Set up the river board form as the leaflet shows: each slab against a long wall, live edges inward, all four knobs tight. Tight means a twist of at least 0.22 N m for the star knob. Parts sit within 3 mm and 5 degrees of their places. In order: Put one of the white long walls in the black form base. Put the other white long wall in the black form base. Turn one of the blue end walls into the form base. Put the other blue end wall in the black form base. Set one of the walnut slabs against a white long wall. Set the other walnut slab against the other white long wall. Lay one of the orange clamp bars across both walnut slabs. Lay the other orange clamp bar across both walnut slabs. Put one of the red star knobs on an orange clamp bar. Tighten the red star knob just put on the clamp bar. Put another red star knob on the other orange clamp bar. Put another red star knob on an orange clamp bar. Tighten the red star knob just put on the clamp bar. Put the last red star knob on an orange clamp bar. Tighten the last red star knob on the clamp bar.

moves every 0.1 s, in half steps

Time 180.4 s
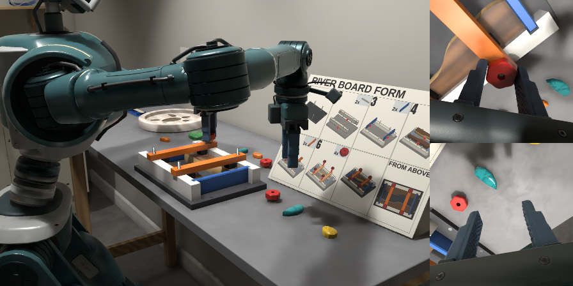C517 R536579479501600499505499400050e498523414 L491590568498600501537499593034e446563620

L500500500500550500500
L500500500500572500500
L500500500500578500500
L498500501500578500500
L498500501500578500500
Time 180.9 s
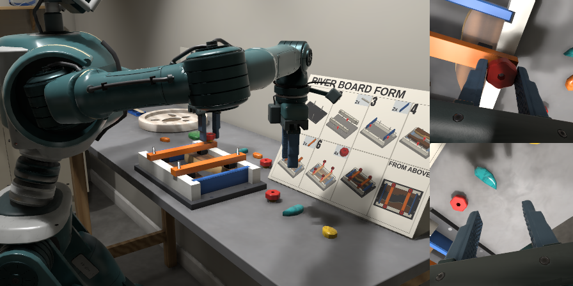C517 R536579479501600499505499400050e498523414 L491590568499600502580499560034e446561621

L500500500500578500500
L500500500500578500500
L500500500500578500500
L500500500500578500500
L500500500500578500500
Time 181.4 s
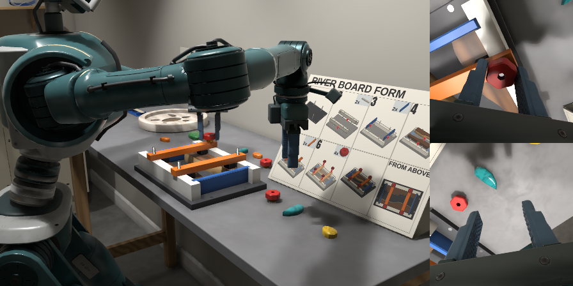C517 R536579479501600499505499400050e498523414 L493590568501600502598499483034e446559621

L500500500500580500500
L500500500500580500500
L500500500500578500500
L500500500500578500500
L500500500500578500500
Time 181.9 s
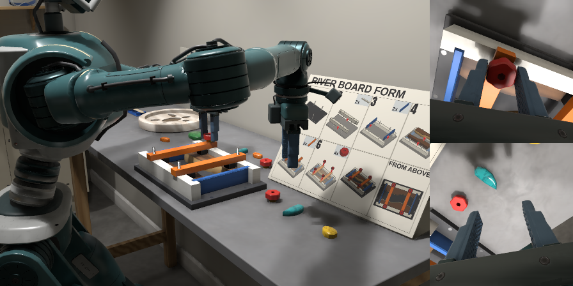C517 R536579479501600499505499400050e498523414 L493590567502600501566499425034e446557622

L500500500500578500500
L500500500500578500500
L500500500500578500500
L500500500500578500500
L500500500500580500500
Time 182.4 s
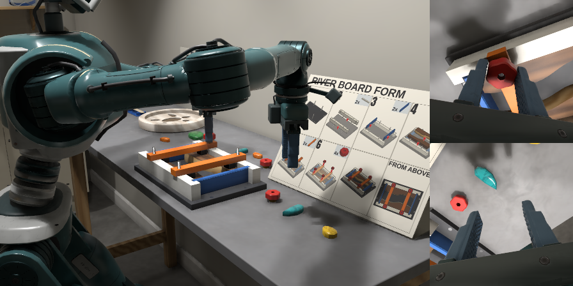C517 R536579479501600499505499400050e498523414 L493590566502600499490499401034e445556623

L500500500500562500500
L500500500500528500500
hold
hold
L500500500500500500518
